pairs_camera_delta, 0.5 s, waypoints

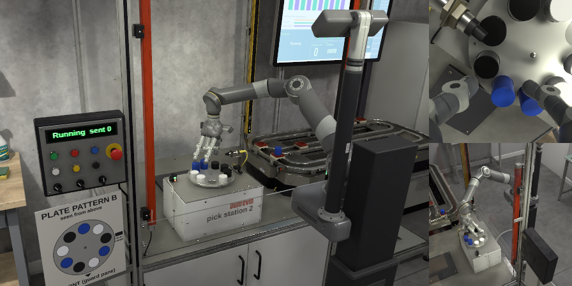R -11 53 1969, -3 93 36, -44 31 -84, 55, tips 0 -40 176, 30 125 157, 0 38 178, -30 122 159. Base. Camera 1833, 3 -93 -36

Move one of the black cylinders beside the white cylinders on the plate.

position x=+16 y=+2 z=+19 rotation rx=+0.3 ry=-10.6 rz=-4.3 grip=+1 thumb thumb_x=+0 thumb_y=+0 thumb_z=+0 index index_x=+0 index_y=+0 index_z=+0 middle middle_x=+0 middle_y=+0 middle_z=+0 ring ring_x=+0 ring_y=+2 ring_z=-2 | base forward=+0 left=+0 turn_left=+0.0
